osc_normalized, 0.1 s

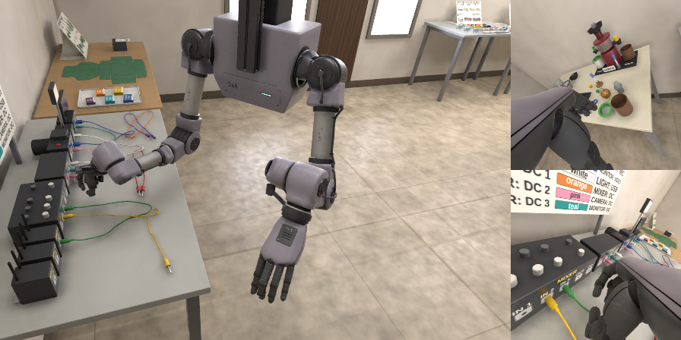R 445 -415 110, 24 -9 -97, -35 -94 0, 6, tips 16 32 108, 22 61 109, 5 43 74, -11 40 66, -27 38 59. L 522 321 262, 0 0 -100, -100 0 0, 96, tips 15 12 123, 26 -106 124, 5 -106 125, -16 -106 122, -40 -102 103. Base. Camera 1006 509 897, -73 -37 -57, -49 87 6

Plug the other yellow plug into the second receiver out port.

[-0.016, -0.004, -0.011, 0.004, 0.006, 0.100, 0.88, 0.000, 0.000, 0.000, 0.000, 0.000, 0.000, 0.000, 0.000, 0.000, 0.000, 0.000, 0.000, 0.000, 0.000, 0.000, 0.000, 0.000, 0.000, 0.000, 0.000, 0.000, -1.00, 0.000, 0.000, 0.000, 0.000, 0.000, 0.000, 0.000, 0.000, 0.000, 0.000, 0.000, 0.000, 0.000, 0.000, 0.000, 0.000, 0.000, 0.000]
